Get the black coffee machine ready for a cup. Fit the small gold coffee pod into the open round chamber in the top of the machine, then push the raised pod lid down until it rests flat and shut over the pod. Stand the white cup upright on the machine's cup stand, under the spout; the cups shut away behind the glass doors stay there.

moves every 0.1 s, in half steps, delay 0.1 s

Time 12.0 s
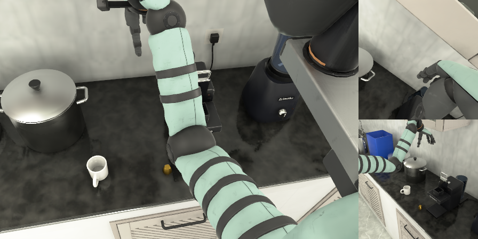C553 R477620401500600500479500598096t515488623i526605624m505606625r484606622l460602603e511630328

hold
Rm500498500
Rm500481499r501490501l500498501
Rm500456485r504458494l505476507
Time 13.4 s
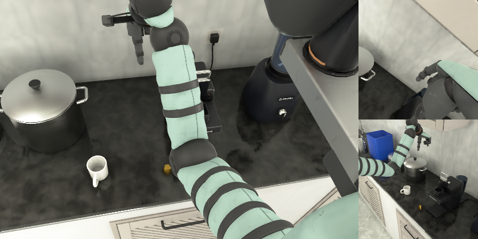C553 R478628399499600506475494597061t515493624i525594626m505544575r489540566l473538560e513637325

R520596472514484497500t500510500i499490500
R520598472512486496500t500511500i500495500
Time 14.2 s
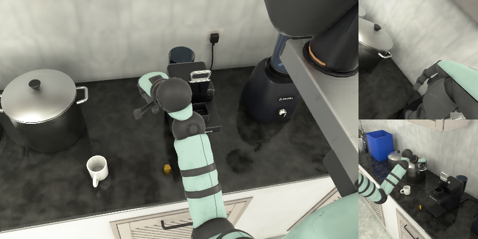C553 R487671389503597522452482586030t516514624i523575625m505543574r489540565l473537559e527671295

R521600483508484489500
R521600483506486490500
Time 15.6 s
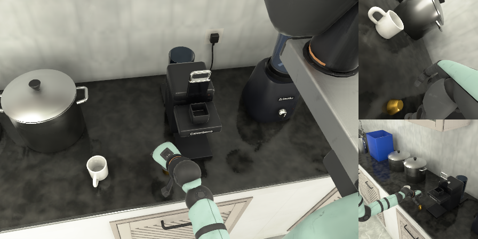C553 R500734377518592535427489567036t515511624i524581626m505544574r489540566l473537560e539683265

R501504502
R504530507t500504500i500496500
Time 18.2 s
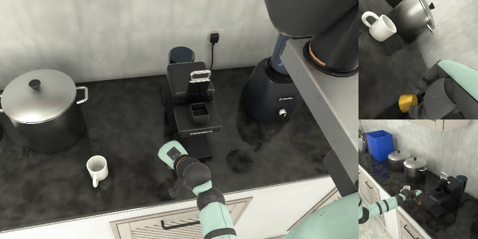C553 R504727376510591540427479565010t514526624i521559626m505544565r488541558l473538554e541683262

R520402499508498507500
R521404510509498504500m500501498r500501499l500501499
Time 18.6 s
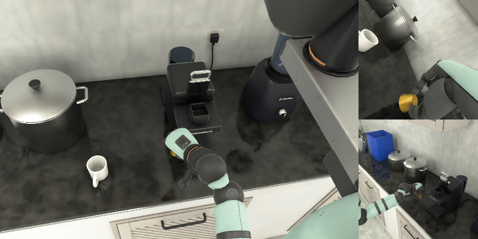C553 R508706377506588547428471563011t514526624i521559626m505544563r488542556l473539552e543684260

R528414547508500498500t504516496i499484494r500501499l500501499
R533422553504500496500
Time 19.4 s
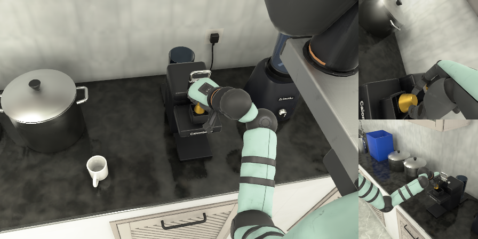C553 R526683404516591538426486566011t514526624i521559626m505545562r488543555l472540551e549670299

R501512520495500498500
hold
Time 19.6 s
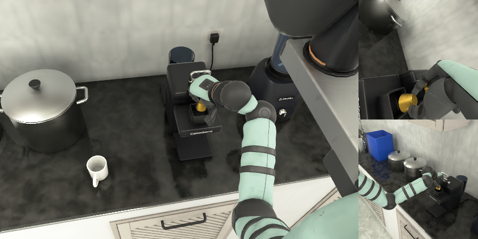C553 R526685408517592535425489566011t514526624i521559626m505545562r488543555l472540551e550666305

hold
R496520502t504513497i499486495
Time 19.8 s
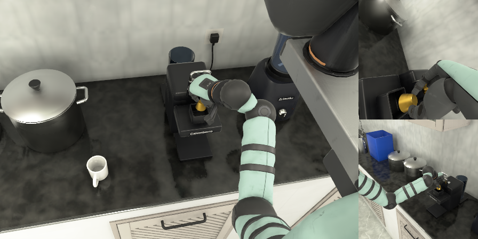C553 R526686407517592535425489566011t514526624i521559626m505545562r488543555l472540551e550666305

R494538505t503510498i499489496
R494542501t503508499i499492497m500500501r500500501
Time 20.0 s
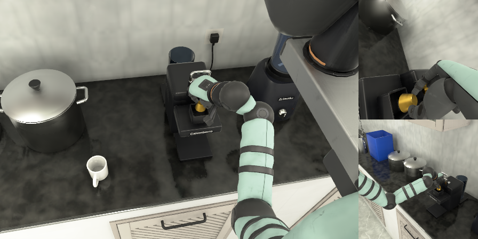C553 R526689408517592535425489566011t515526624i521559626m505545562r488543555l472540551e549666304

R498534501t502507499i499493498m500500502l500500501
R502528499t502506499i500495498m500500503r500499503l500499502
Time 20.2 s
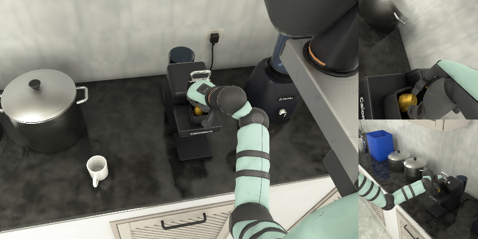C553 R525693408517592535425489566012t516525625i521559626m505545563r488543556l472540551e548668302

R502518499t501505499m500499504r500499503l500499503
Ri499496498m500499504r500499504
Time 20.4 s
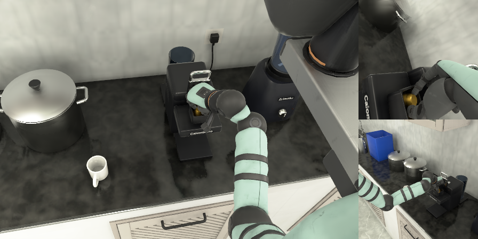C553 R525696408517592535425489566012t516525625i522560626m505545565r488542557l472539552e548669300

Rt500504499i500496499m500499503r500499503l500499502
Rm500500503r500499503l500499502
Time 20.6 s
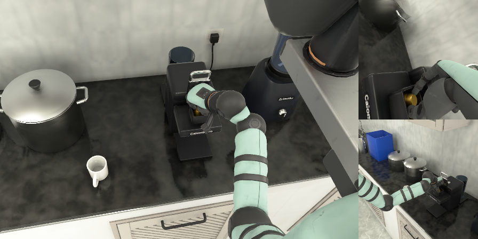C553 R525696408517592535425489566012t516525625i522560626m505544567r488542560l473539554e548669300

Rl500499502
Rt500502500i500497499
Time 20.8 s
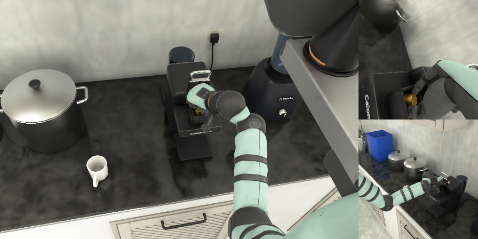C553 R525696408517592535425489566012t516525624i522560626m505544569r489541561l473538555e548669300

Rt500501500i500499500m500500499r500500499l500500499
Rt501500500i500501500
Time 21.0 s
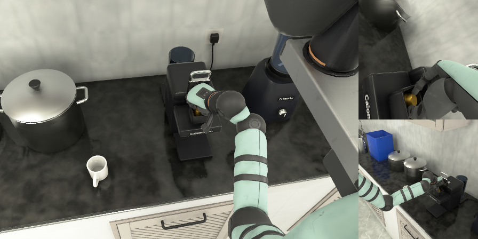C553 R525696408517592535425489566012t515524625i522560626m505544570r489541562l473538556e548669300

Rt501500500
Rt500499500i500501500
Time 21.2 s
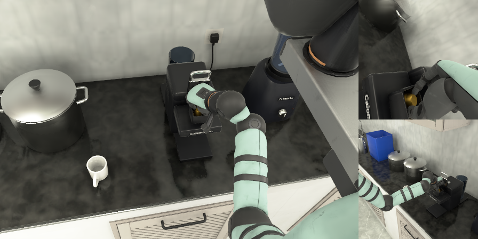C553 R525696408517592535425489566013t516524625i522561626m505544569r489541561l473538555e548669300

Rt500498500i500501500
Ri500502500
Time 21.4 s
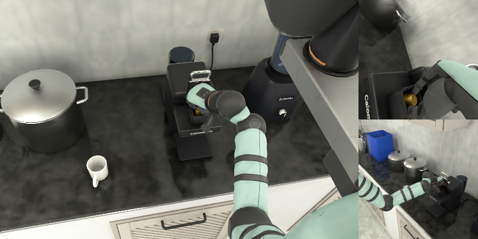C553 R525696408517592535425489566013t516524625i522561626m505544569r489541561l473538555e548669300

Rt500497500
Ri500502500
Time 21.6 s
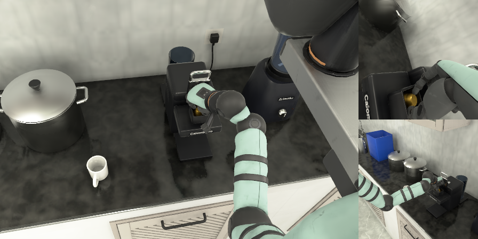C553 R525696408517592535425489566014t516524625i522562626m505544569r489541561l473538555e548669300

R499502498i500503500
R499500498
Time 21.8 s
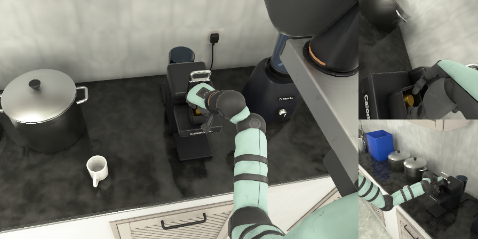C553 R525696408517592535425489566015t515523624i522562626m505544569r489541561l473538555e548669300

R502494499
R504488500t501497500
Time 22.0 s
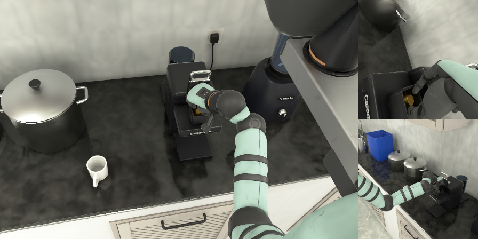C553 R525696408517592535425489566015t515523624i522563626m505544569r489541561l473538555e548669300

R504490500t501497500
Rt500501500i500501500m500500501r500500501l500500501
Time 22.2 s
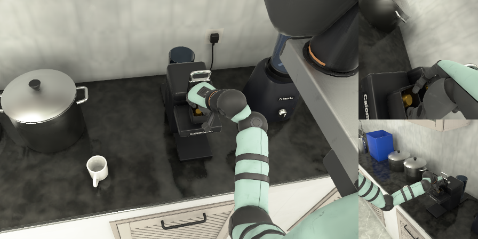C553 R526694408517592535425489566018t516521624i522564626m505544569r489541561l473538555e548669300

Rt499503500i500502500m500500503r500500503l500500503
hold
Ri500497500m500500505r500499504l500500504
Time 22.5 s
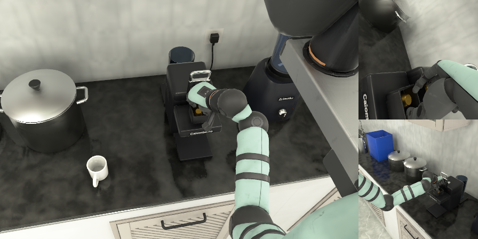C553 R526694408517592535425489566017t515523624i522566626m505544570r489541563l473538557e548669301

Rt500505500i500494500
R497498499t500505500m500500502
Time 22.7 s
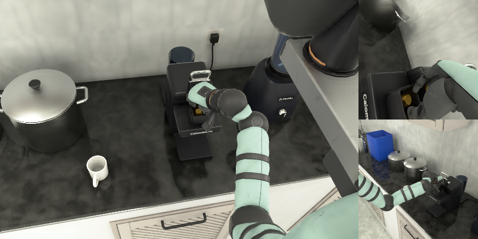C553 R526694408517592535425489566016t515523624i522566626m505544572r489541564l473538558e548669301

Rt500505500i499494500
R500502500t500505500i500494500
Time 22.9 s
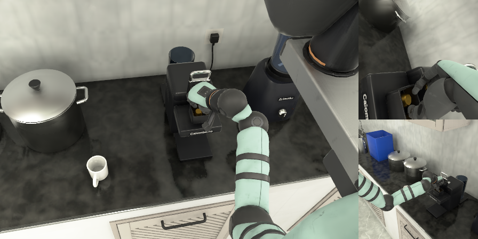C553 R526694408517592535425489566011t515527624i522561626m505544574r489540566l473538560e548669301

Rt500505500
R500502500t500505500
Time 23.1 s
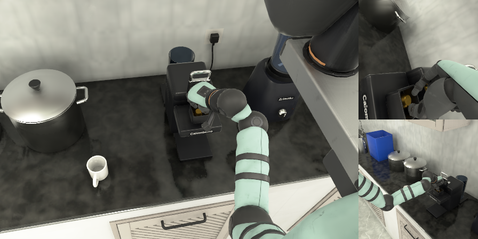C553 R526694408517592535425489566006t515529624i521558626m505544574r489540566l473538560e548669301

R500506500t500505500
R500512500t500505500
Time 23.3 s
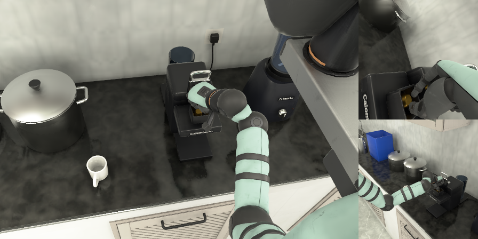C553 R526695408517592535425489566001t515533624i521555626m505544574r489540566l473538560e548669300

R499514498t500501499i500498499
R499512498t500505498i499494497m500500499r500500499l500500499
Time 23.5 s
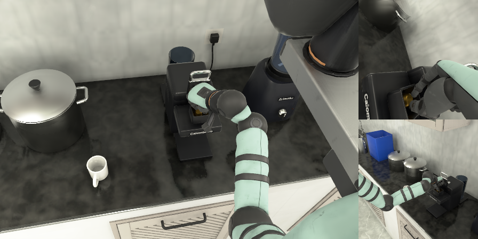C553 R526696408517592535425489566000t515535625i521555626m505544574r489540566l473538560e548669300

Rt500503500i500500499m500500501r500501500l500499500
R501508497t501505499i500497499m500500499
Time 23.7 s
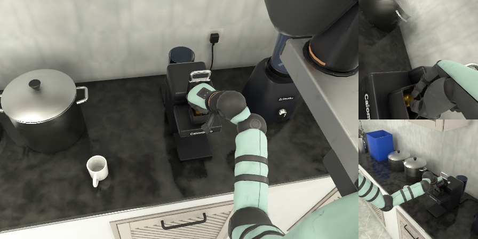C553 R526696408517592535425489566000t515535624i521554625m505544574r489540566l473538560e548669300

R501500497t501511497i499490497m500500498r500500498l500500498
R499492498t502517494i498483493m500500497r500500497
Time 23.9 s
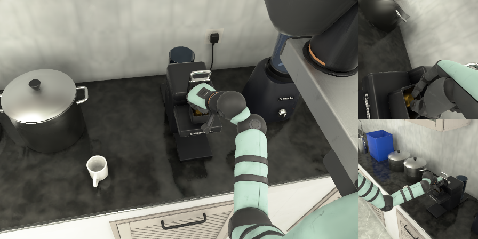C553 R526696408517592535426489566000t514535625i521555625m505543574r489541566l473537560e548669300

R500480500m500500497l500500497
R501472502t503512496i499488495m500500497r500500497l500500498
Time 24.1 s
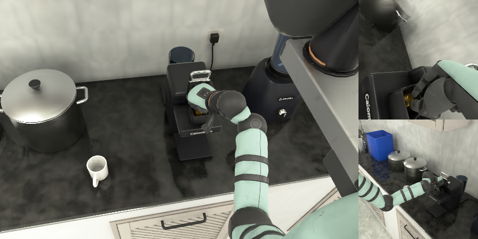C553 R526695408517592535425489566000t513536624i521555626m505544572r489540564l473538558e548669300

R501482502t503506498i500494497m500500497r500500497l500500498
Rt503504499i500496499m500500497l500500498
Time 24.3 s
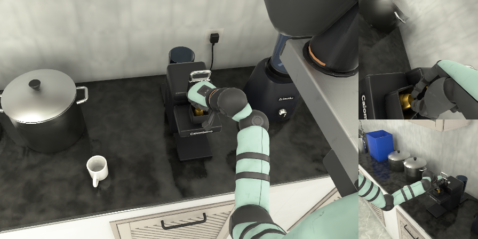C553 R526692408517592535425489566000t513536624i521554626m505544570r489540562l473538556e548668301

R499500498m500500497r500501498l500501498
Rm500500499
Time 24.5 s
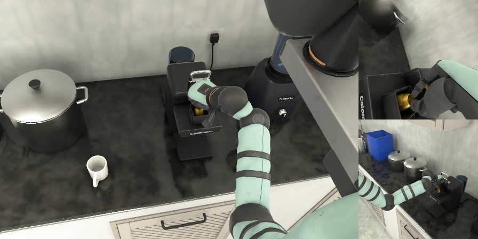C553 R526692408517592535425489566000t514536624i521555625m505544568r489540560l473538555e549668302

R500502500t501504499r500501500
R502510499
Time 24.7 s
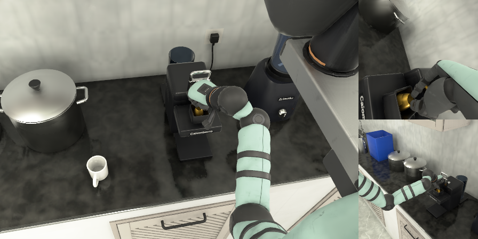C553 R526692408517592535425489566000t514536624i521555626m505544567r488541559l473538554e549668302

R502518499
R500520500
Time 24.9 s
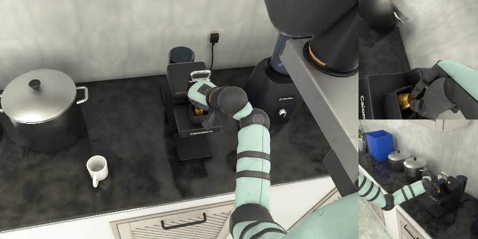C553 R526692408517592535425489566000t514536624i521554626m505544567r488542560l473539554e548668301

R500514500
R500512500
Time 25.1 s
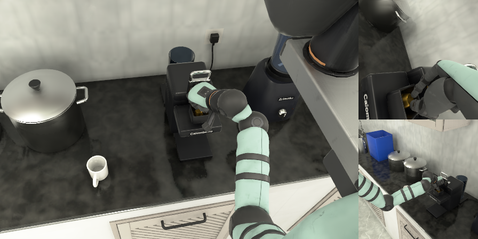C553 R526695408517592535425489566000t514536624i521554626m505544567r488542560l473539554e548669300

R500512500
hold
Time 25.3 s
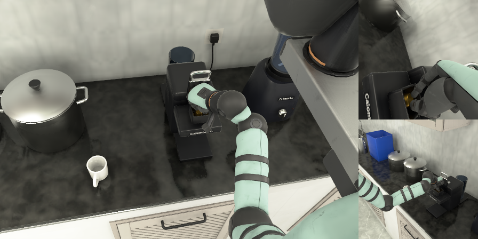C553 R526696408517592535425489566000t514536624i521554626m505544567r488542560l473539554e548669300

Rm500500501r500499501l500500501
R501504497t502504499
R501498497m500500501
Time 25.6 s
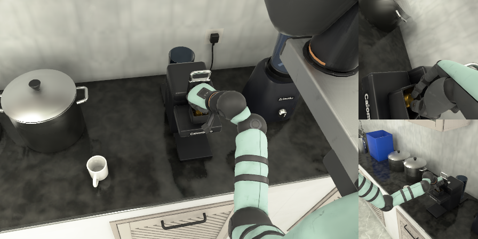C553 R526696408517592535425489566000t514535624i521553626m505544567r488541560l473539554e548669300

Ri500497499m500500501l500500501
hold
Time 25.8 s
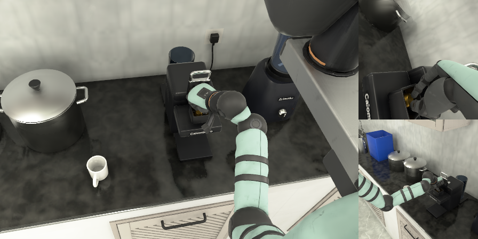C553 R526696408517592535425489566000t514535624i521553626m505544568r489541561l473539555e548669300

hold
Rt501503499i500498499m500500501r500500501
Rt501501499i500501499m500500503r500500503l500499502
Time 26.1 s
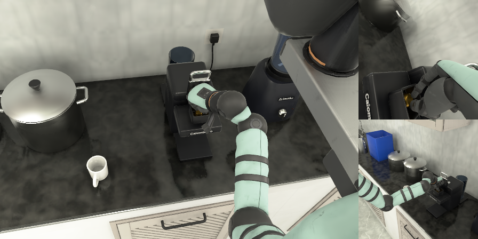C553 R526696408517592535425489566000t514536624i521553626m505544569r489541561l473539556e548669300

Rt500499500i500504500m500500504r500499504l500499503
Ri500505500m500500504r500499504l500499504
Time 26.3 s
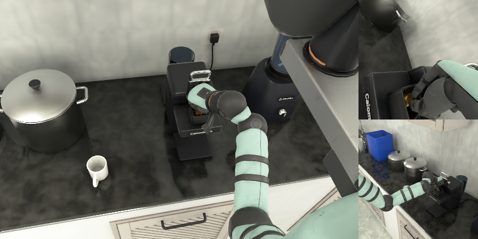C553 R526696408517592535425489566000t515536624i521554625m505543571r489541563l473538557e548669300

Rl500500502
Rt500499500
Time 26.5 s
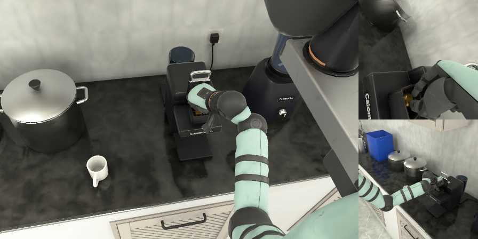C553 R526696408517592535425489566000t515535624i521557625m505543573r489540565l473538559e548669300

R500498500
R500494500
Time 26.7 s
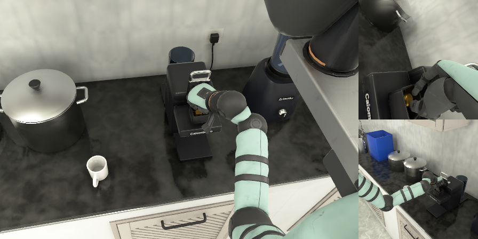C553 R526696408517592535425489566002t515535624i521559625m505544574r489540566l473538559e548669300

R500486500
R500478500
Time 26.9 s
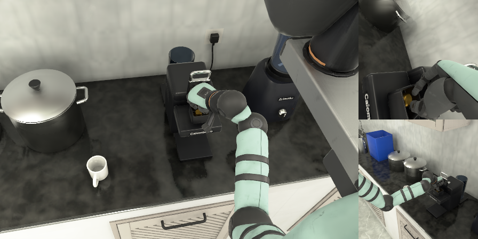C553 R526695408517592535425489566002t515534624i521559625m505544574r489540566l473538559e548669300

R501480502
hold
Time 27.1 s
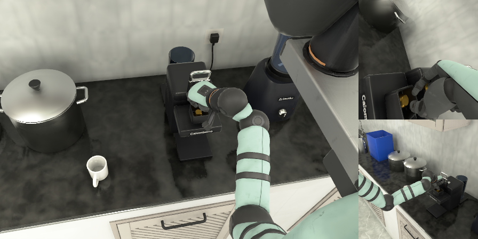C553 R526692408517592535425489566002t515534624i521559625m505544574r489540566l473538559e549668301

hold
hold
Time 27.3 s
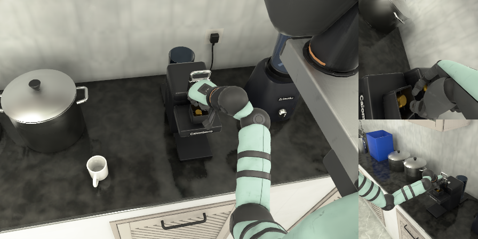C553 R526692408517592535425489566002t515534624i521559625m505544574r489540566l473538559e549668302

hold
R501500493496508504500t500496500i500504500
R502498486489514510500t501492500i501508500
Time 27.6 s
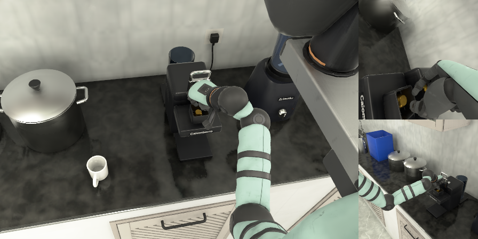C553 R526692408517592535425489566002t515534624i521559625m505544574r489540566l473538559e549668302

R503498483487518513500t500489500i501510500
R505496482485522514500t500489500i501511500
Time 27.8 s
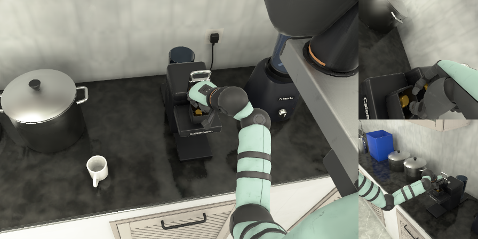C553 R526692406516594530430489570007t515531624i522562625m505544574r489540566l473538559e549668302

R503500479485524514500t500491500i501509500
R504498480484524512500
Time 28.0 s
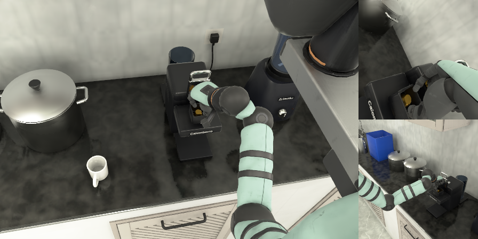C553 R526691404513596524436489576018t515524624i522569625m505544574r489540566l473538559e549668302

R503500479484524512500i500502500
R503498483487526511500
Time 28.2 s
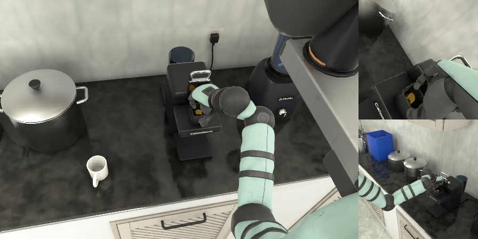C553 R527692401510598517444491583025t515519624i523574625m505544574r489540566l473538559e550668302

R502500481489522510500
R502500486493516508500
